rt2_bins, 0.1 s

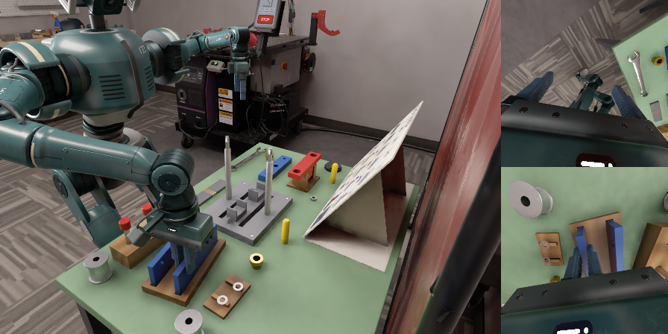R 559 -271 61, 0 0 -100, -98 -20 0, 12. L 210 430 181, 0 0 -100, 71 -71 0, 110. Base. Camera 897 -572 522, -47 74 -49, 84 54 1

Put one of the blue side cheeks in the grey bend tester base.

0 128 128 129 128 128 128 255 128 128 128 128 128 128 0 128 128 128
